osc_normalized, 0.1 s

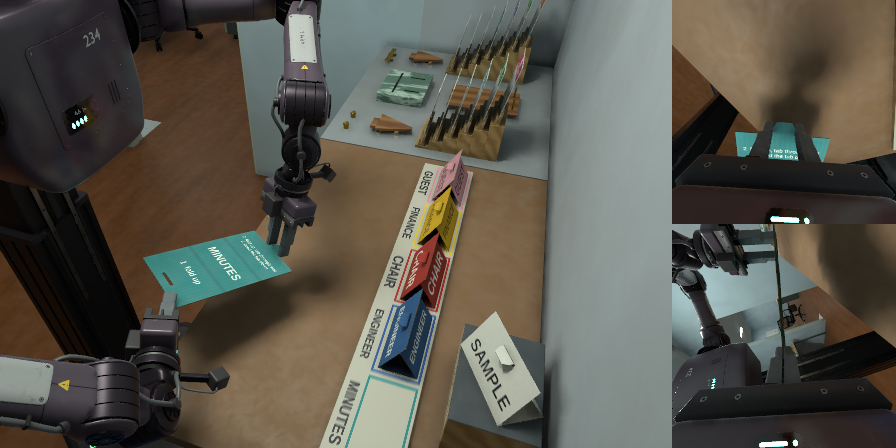R 308 -148 158, -45 89 -12, -13 -20 -97, 0. L 394 76 111, -17 -26 -95, 83 -56 0, 31. Base. Camera 728 -550 783, -24 71 -66, 94 33 0

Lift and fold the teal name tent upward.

[0.000, 0.000, 0.000, 0.000, 0.000, 0.000, 0.99, 0.000, 0.000, 0.000, 0.000, 0.000, 0.000, 0.24, 0.000, 0.000, 0.000]
